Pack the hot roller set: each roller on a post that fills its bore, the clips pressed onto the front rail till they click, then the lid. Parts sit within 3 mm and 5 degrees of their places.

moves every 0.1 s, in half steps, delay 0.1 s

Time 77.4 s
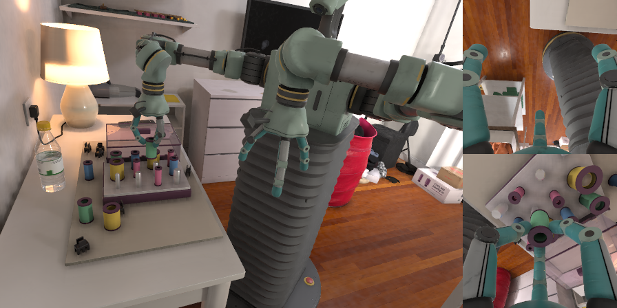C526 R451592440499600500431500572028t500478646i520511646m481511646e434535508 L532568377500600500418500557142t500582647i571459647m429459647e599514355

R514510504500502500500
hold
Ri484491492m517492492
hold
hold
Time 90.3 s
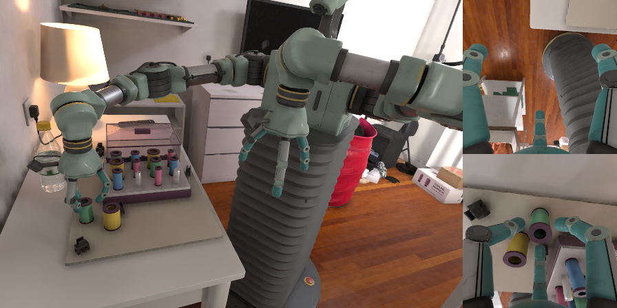C526 R419618392500600500502500600047t500468646i527515646m473516646e447550456 L532568376500600500418500557142t500582647i571459647m429459647e599514355

hold
hold
Rt500504500i497498500m503498500
Rt500511500i490494500m510494500
Rt500511500
Rt500502499i497499499m502499499
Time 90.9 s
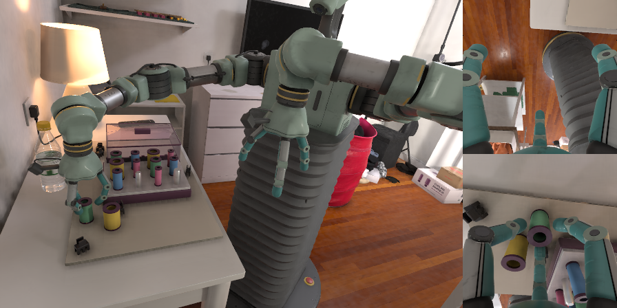C526 R419618392500600500502500600034t500476647i522512647m478513647e448550456 L532568376500600500418500557142t500582647i571459647m429459647e599514355

Rt500505497i492496496m507496496
Rt500511495i486492493m514492493
R503494502t500514495i483490492m517490492
R505478503i485491492
R507460504t500508497i490494496m511493496
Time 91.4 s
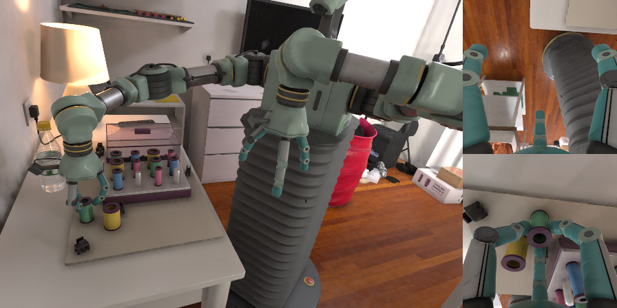C526 R419618392500600500502500600028t500478646i519511645m480512645e447550456 L532568376500600500418500557142t500582647i571459647m429459647e599514355

R519438511
R538424518500498500500
R564422533500496500500m511493495e470470552
R587428546500494500500
R596438565500494500500t500510496i488493494m513492494
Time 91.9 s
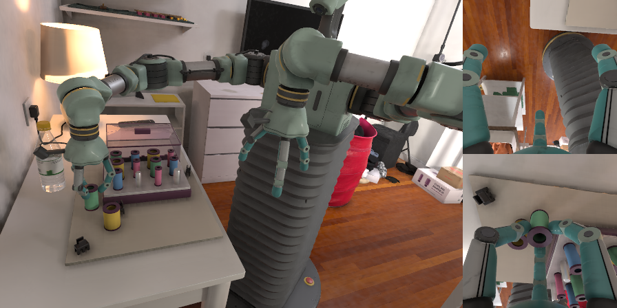C526 R426605395499600500501500600029t500477646i519511646m480512646e442543466 L532568376500600500418500557142t500582647i571459647m429459647e599514355

R591444580501494498500t500511495i487492493m514491492
R573448595501494498500t500513494i485491492m516490491
R553452601501494498500
R536462597501494498500m515490492
R525474584
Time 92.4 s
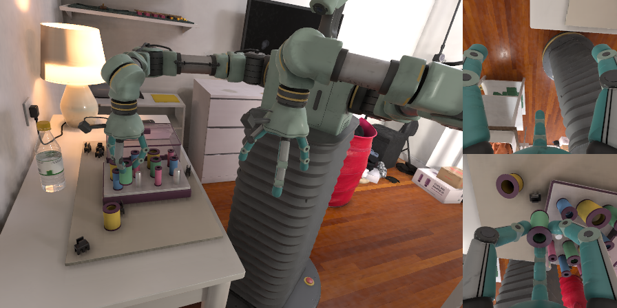C526 R442594412499600499496501600028t500478646i519511646m481512646e435539485 L532568377500600500418500557142t500582647i571459647m429459647e599514355

R516492562501496498500
R510504538
R507508519
hold
hold
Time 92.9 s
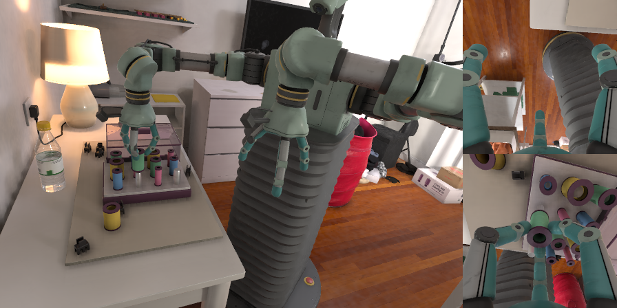C526 R444594423500600500494500600028t500478646i519511646m481512646e434539493 L532568377500600500418500557142t500582647i571459647m429459647e598514355

hold
R501502503
R501510503501500498500
R501516503
R502522501
R502534501
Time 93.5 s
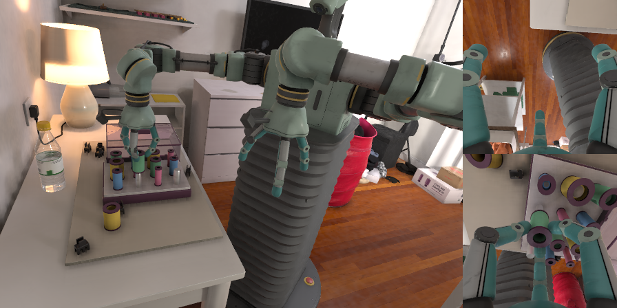C526 R444596423501600500494500600028t500478646i519511646m481512646e434540493 L532568377500600500418500557142t500582647i571459647m429459647e598514355

R503546502
R503552502
R503552502
R502542501m514489492
R502530501
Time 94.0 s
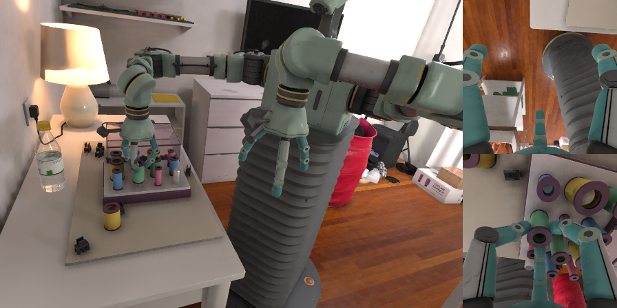C526 R444606423501600500494500600028t500478646i519510646m481511646e434546493 L532568376500600500418500557142t500582647i571459647m429459647e599514355

R502516501
hold
hold
Ri487491493m515489492
R503502502500500500500
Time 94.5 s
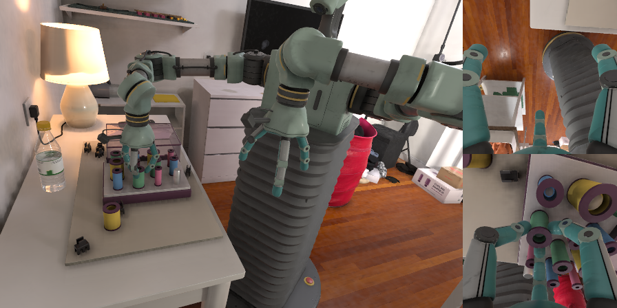C526 R444609423501600500494500600028t500478646i518510645m480511646e435547493 L532568377500600500418500557142t500582647i571459647m429459647e598514355

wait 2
Rt500507498i493495497m508494497
R503500502t500501500i499500500m501500500
R503496502t500499500i501501500m499501500
R503494502t500497500i502501500m498501500
R503484502t500497500i503502500m497501500
R503472499
R501454491i502501500m498501500
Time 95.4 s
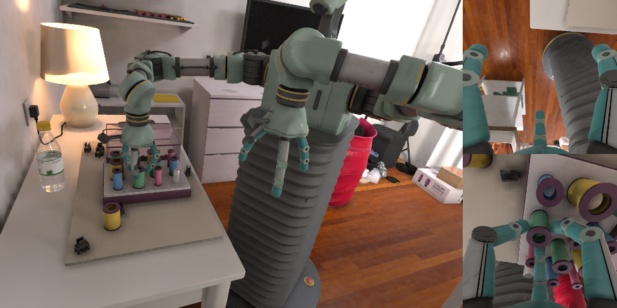C526 R444608423501600500494500600035t500474646i522512646m478513646e434546493 L532568376500600500418500557142t500582647i571459647m429459647e598514355

R500444476499502502500t500498500i502501500m498501500
R494450445500504500500i503501500m498501500
R486466416500506500500t500498500
R484490395500506500500i502501501
R482508387499508502500m499501501
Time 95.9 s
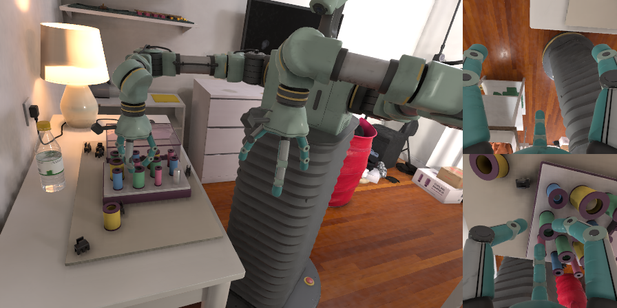C526 R442599413501600500496500600041t500471646i525514646m475514646e436541481 L532568377500600500418500557142t500582647i571459647m429459647e598514355

R482522391499508502500
R484530402499508502500
R488538422
R491542441499504502500
R495540465
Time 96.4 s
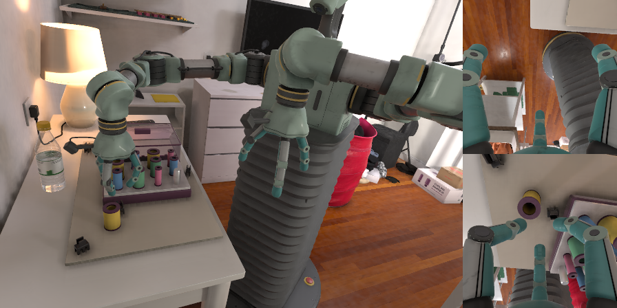C526 R438605392501600500501500600043t500471646i526514647m474515647e444544462 L532568376500600500418500557142t500582647i571459647m429459647e599514355

R498532482499502502500
R499518494
R502508501499502502500
hold
hold
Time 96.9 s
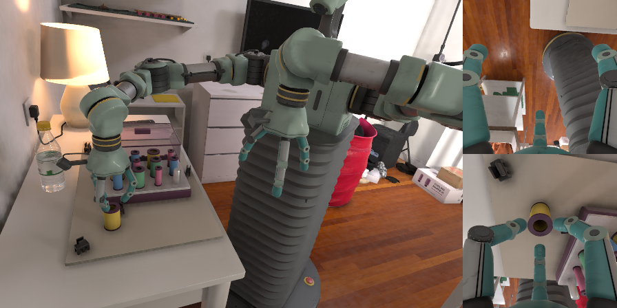C526 R437611389500600500503500600043t500471646i526514647m474515647e446547459 L532568377500600500418500557142t500582647i571459647m429459647e599514355

hold
R502514501t500495501i503503500m497502500
R500530500t500494501i504503500m496503500
R502538501t500495500
R502534501
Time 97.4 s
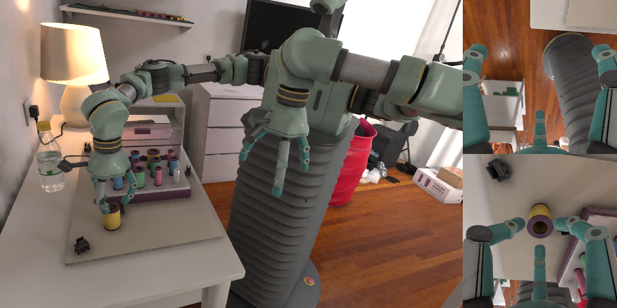C526 R437614388500600500503500600051t500466647i529517647m471517647e446549459 L532568376500600500418500557142t500582647i571459647m429459647e599514355

R503520502
Ri501500500
hold
hold
hold
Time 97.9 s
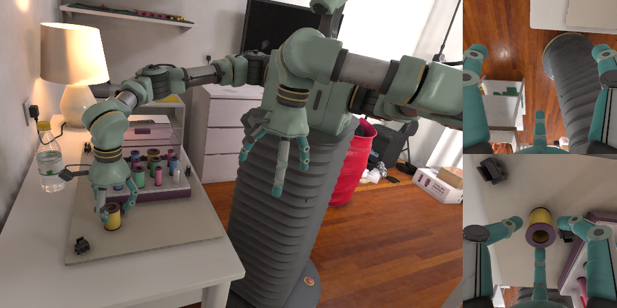C526 R437618388500600500503500600054t500465646i530517647m470518647e446551459 L532568376500600500418500557142t500582647i571459647m429459647e599514355

Rt500508500i492496500m508495500
Rt500512500i489494500m511494500
Rt500508500i493496500m504497499
Rt500504499i494497498m506496498
Rt500507496i488493494m512493494
Rt500513494i482490491m519489491
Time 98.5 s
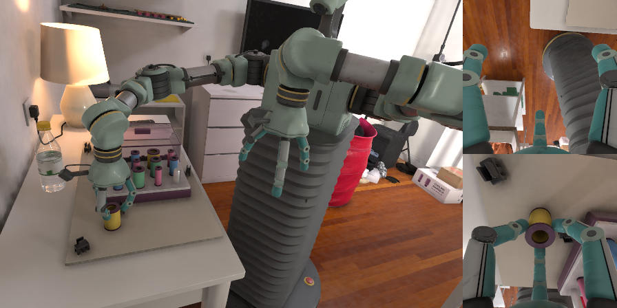C526 R437618388500600500503500600037t500474646i523513647m477513647e446551459 L532568376500600500418500557142t500582647i571459647m429459647e599514355

R507490504e503506495
R513478509m518491492
R530466520
R550454533
R569448548
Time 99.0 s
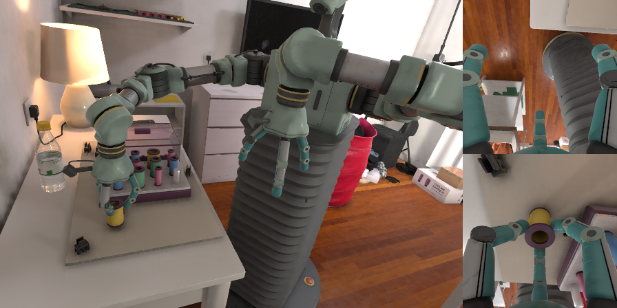C526 R441614391500600500503500600035t500474646i522512646m478513646e444550462 L532568376500600500418500557142t500582647i571459647m429459647e599514355

R584446561
R589444572
R590444582
R581444591501498498500
R571446598
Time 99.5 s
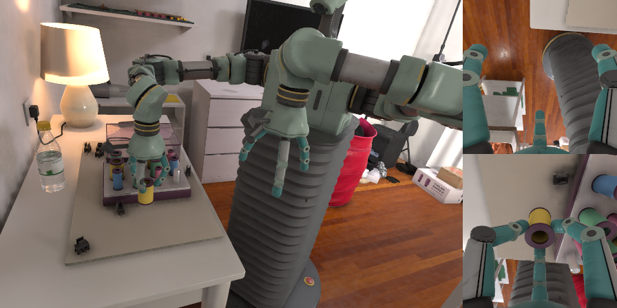C526 R459603406499600499503501600035t500474646i522512646m478513646e439546474 L532568376500600500418500557142t500582647i571459647m429459647e599514355

R558448604
R547452606
R537458602
R531466591e489492555
R524480572503500499500e493500543
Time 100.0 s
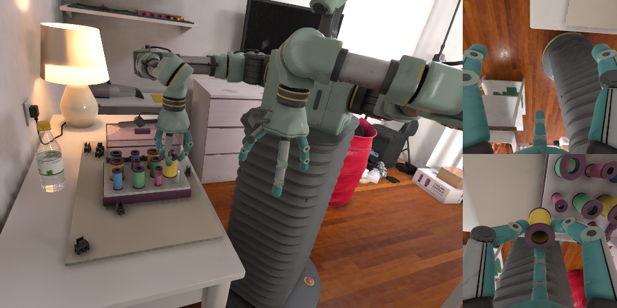C526 R469594427500600499502501600035t500474646i522512646m478513646e435542488 L532568377500600500418500557142t500582647i571459647m429459647e599514355

R517494550
R510504528
R506504513
hold
hold
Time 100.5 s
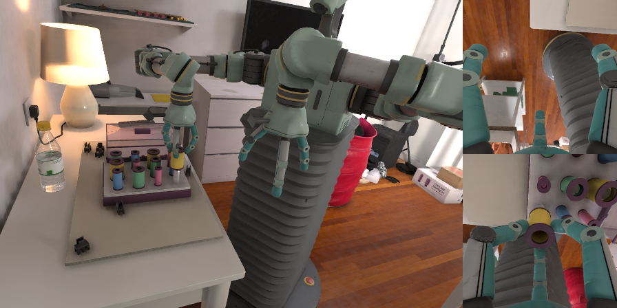C526 R471594434500600500502500600035t500474646i522512646m478513646e434543493 L532568376500600500418500557142t500582647i571459647m429459647e598514355

hold
R505504503
R505510503
R505516503
R506520502
R504532501
R504546501
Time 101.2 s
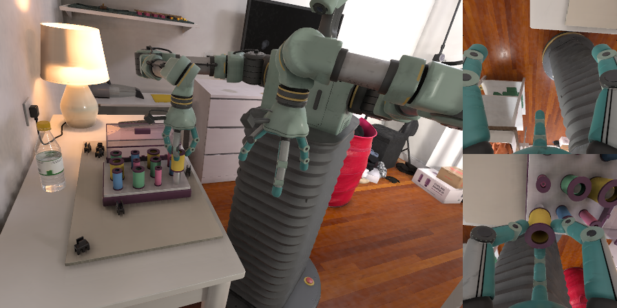C526 R471597434500600500502500600035t500474646i522512646m478513646e434545493 L532568377500600500418500557142t500582647i571459647m429459647e598514355

R502554501
R503552502
R503542502
R503530502
hold
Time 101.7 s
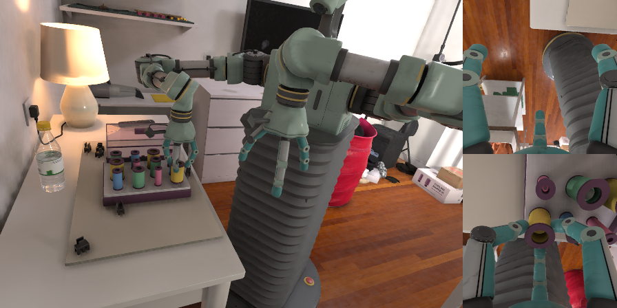C526 R471608434500600500502500600035t500474646i523512646m478513646e435551494 L532568376500600500418500557142t500582647i571459647m429459647e599514355

hold
hold
R503502502500500500500
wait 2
R503500502t500506498i491496497m509495497
R503498502t500499500i499500500m500500501
R502496501t500498500i501501500m499501500
R502492501t500498500i502501500m498501500
R502482501t500497500i503502500m497502500
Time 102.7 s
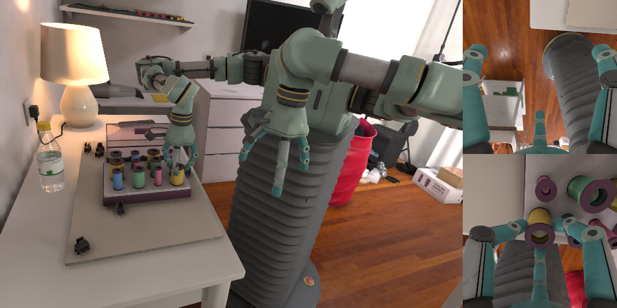C526 R471609434500600500502500600039t500472646i524513646m476514647e435551494 L532568376500600500418500557142t500582647i571459647m429459647e598514355

R502466504t500495500i505503500m495503500
R497444508i504503500
R491426518500498500500t500497501
R470424545500492500500
R451436573500486500500
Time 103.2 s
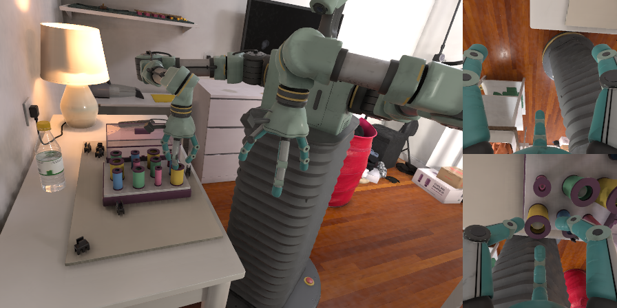C526 R470599435500600500501500600050t500467646i529516646m471517647e434544497 L532568376500600500418500557142t500582647i571459647m429459647e598514355

R434464598500482500500m499500500
R428488608500480500500
R425506611500480500500
R424512610500480500500
R424516610500480500500
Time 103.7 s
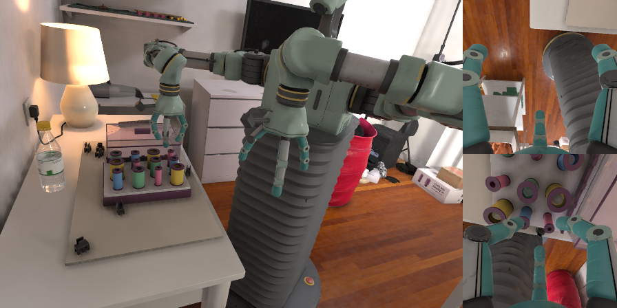C526 R456594456500600499488501599051t500466647i529517646m471517647e437539527 L532568377500600500418500557142t500582647i571459647m429459647e599514355

R424516610500480500500
R425516611502480501500
R425518611502480501500
R428518608502480501500
R429516602499482502500
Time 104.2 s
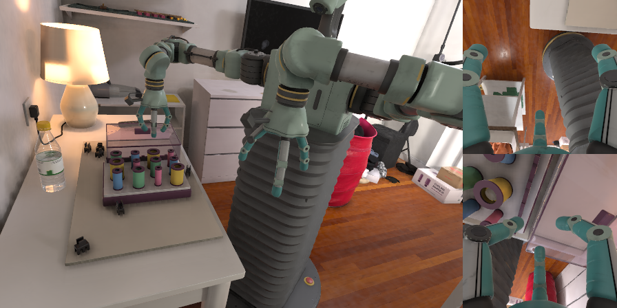C526 R439599480501600500474500596051t500466647i529517646m470517647e447536552 L532568377500600500418500557142t500582647i571459647m429459647e599514355

R439512591499484502500
R448508578499486502500
R460504560502490501500
R472502542502494501500
R484500523
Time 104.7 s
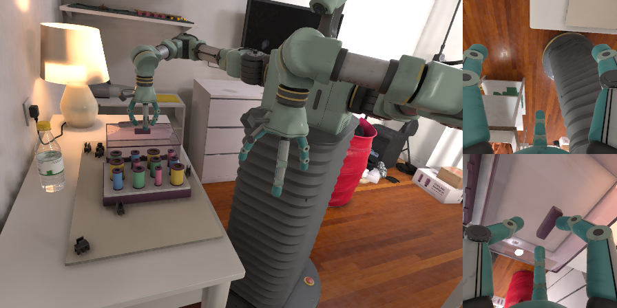C526 R427601497501600499464501593051t500466647i529517646m470517647e455534562 L532568377500600500418500557142t500582647i571459647m429459647e599514355

hold
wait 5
R503498499
hold
hold
R501514498500498500500t500505500i496498500m505498500
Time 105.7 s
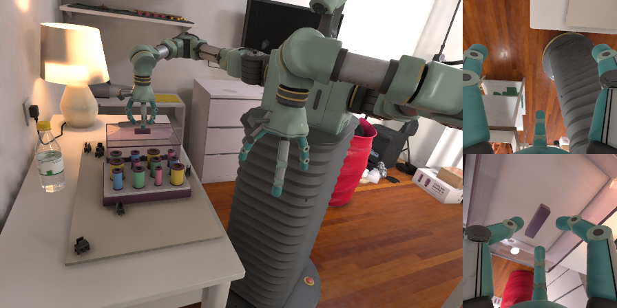C526 R425602499500600500463500593051t500466647i529517646m470517647e455533562 L532568377500600500418500557142t500582647i571459647m429459647e599514355

R501530496e489512491
R502538497t500502500i498499500m502499500
R501532498t500506498i492496498m508495498
R502518501t500501500i499499500m501499500
hold
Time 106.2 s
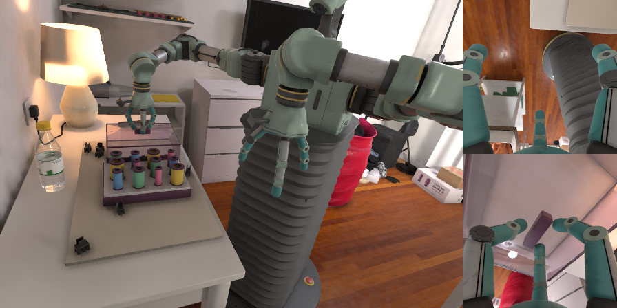C526 R425608498500600500462500593036t500473646i523513646m478513646e454535561 L532568377500600500418500557142t500582647i571459647m429459647e599514355

Ri502501501
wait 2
Rt500508500i493496500m507496500
Rt500512500i490494500m510494500
Rt500503499i497498499m503498499
Rt500510496i487493494m513492494
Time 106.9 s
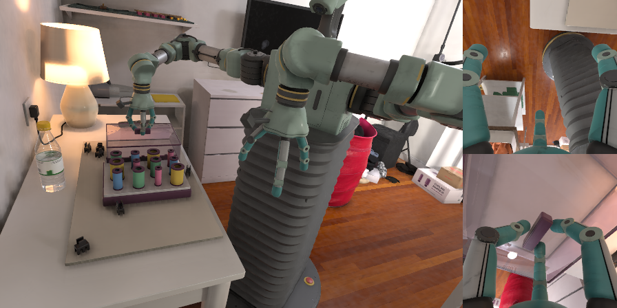C526 R425609498500600500462500593026t500480647i519511647m482511647e454535561 L532568377500600500418500557142t500582647i571459647m429459647e599514355

Rt500518490i477486486m523486486
Rt500525486i472483480m528483480
R503494499i480484485m520484484
R503490499t500526485i487484489m514484488
R508486503i488483489m513483488
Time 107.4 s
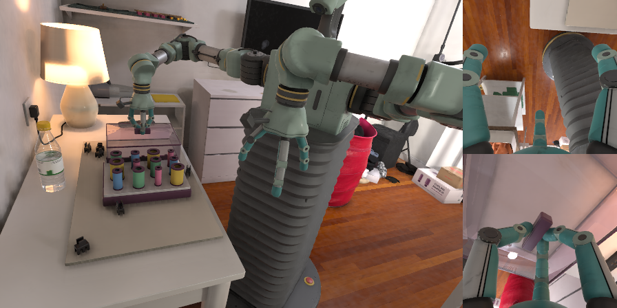C526 R425609498500600500462500593011t500481645i506509641m494509642e454535561 L532568377500600500418500557142t500582647i571459647m429459647e599514355

R517484507t500525486i488482489m512482488
R525486512
R535490516i489481489m511481488
R537494517
R532500517i491481490m511481489
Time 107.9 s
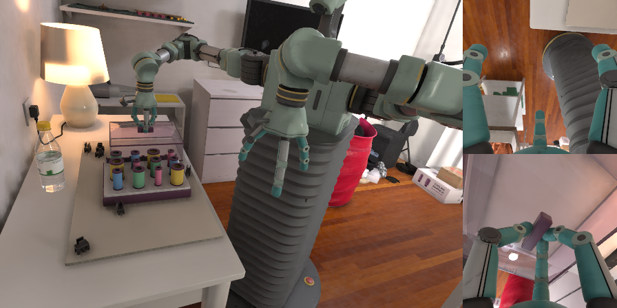C526 R429607500500600500462500593011t500480646i506508642m493508642e457534564 L532568377500600500418500557142t500582647i571459647m429459647e599514355

R521504512
R513508506t500526485i492481490m510481489
R508506503
Rt500525486i482485484m518485484
hold
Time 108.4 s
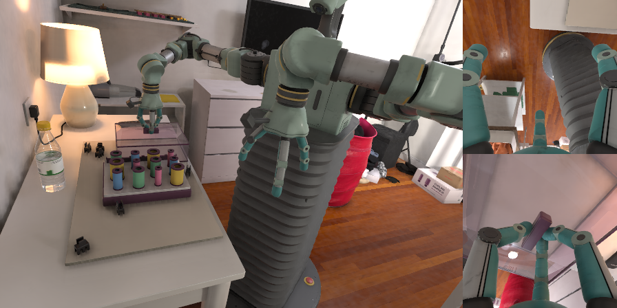C526 R432609502500600500462500593011t500480646i506508642m494508642e458533566 L532568377500600500418500557142t500582647i571459647m429459647e599514355

hold
Rt500513494i491492493m509492493
R503494502t500499500i500499500m500499500
R503492502t500498500i502500500m498500500
R503488502t500498500i502501500m497501500
R502478501t500497500i503501500m497501500
R497468498t500494500i510504502m490504502
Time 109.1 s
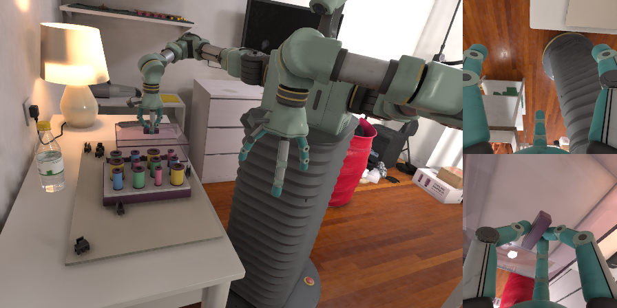C526 R432608502500600500462500593016t500477646i508510643m492510643e458533566 L532568377500600500418500557142t500582647i571459647m429459647e599514355

R472460488500494500500t500494500i512504503m488504503
R444460479500488500500t500498500i511503503m489503503
R411474467500480500500i507501502m493501502
R388492459500476500500i505501501m496501501
R377508454502472501500
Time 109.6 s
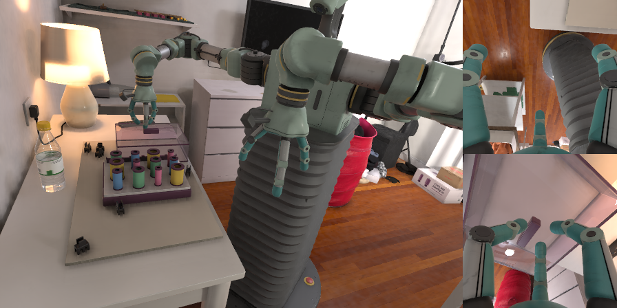C526 R422602498501600500455501589036t500472646i521513646m478513646e452534559 L532568377500600500418500557142t500582647i571459647m429459647e599514355

R373516453502472501500m498500500
R376526455501472503500
R384534458501474503500
R407548466501476503500
R434558477501478503500e470522427
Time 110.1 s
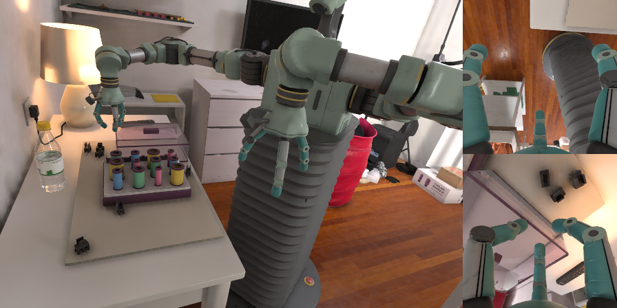C526 R395607489501600500438500579039t500472646i524514646m476513646e441541539 L532568377500600500418500557142t500582647i571459647m429459647e599514355

R462556489501484503500e481518449
R482544495501490503500
R496526499
R503512499499498502500
hold
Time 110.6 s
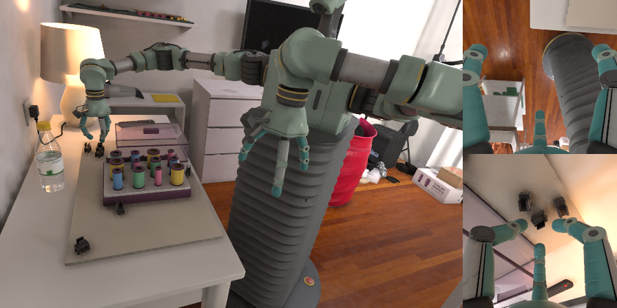C526 R388617486501600501431500573039t500472646i524514646m476513646e439544533 L532568377500600500418500557142t500582647i571459647m429459647e599514355

hold
hold
R504502501t500504500i497498500m504498500
R506510502499498502500
R509518501t500504500i497498500
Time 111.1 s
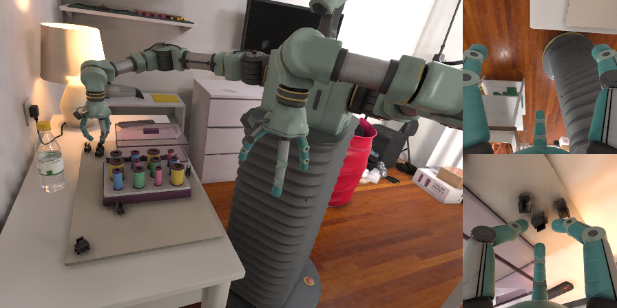C526 R388619486500600500431500572034t500475646i522513646m479512646e439544534 L532568377500600500418500557142t500582647i571459647m429459647e599514355

R506520502t500504500i496498500m504498500
R504520501t500501500i499499500m501500500
R503518499t500507498i492495497m509495497
Rt500501500i498499500m501499500
Rt500507497i492495496m508495496
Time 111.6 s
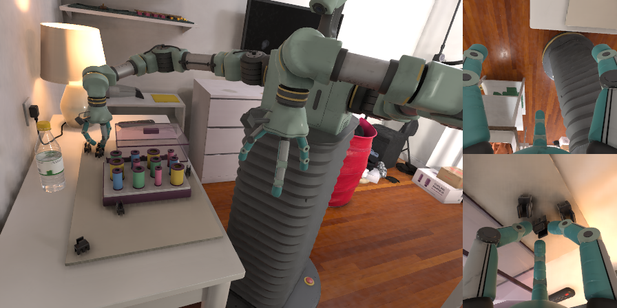C526 R389623486500600500430500572020t500481645i516509645m485509645e439545533 L532568377500600500418500557142t500582647i571459647m429459647e599514355

Rt500498501i502501501m498501501
Rm497502502
Ri504502503
hold
hold
